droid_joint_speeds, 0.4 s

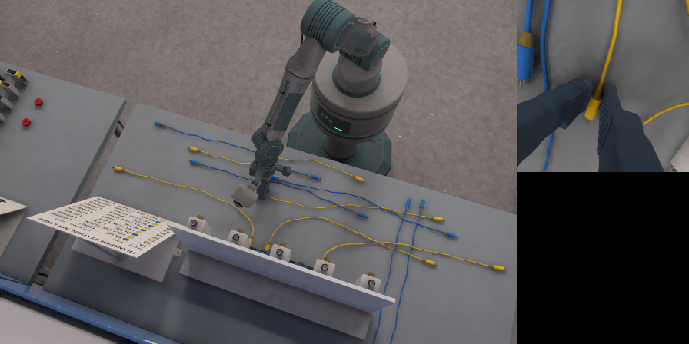R joints 4 30 116 27 16 43, 590 -12 15, 32 10 -94, 90 29 34, 14. Torso joints 85. Base. Camera 946 328 1437, -27 -26 -93, -60 80 -5

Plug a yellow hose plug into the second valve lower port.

[0.00, 0.02, 0.00, 0.03, -0.01, -0.04, 0.85, 0.000, 0.000, 0.000, 0.000]
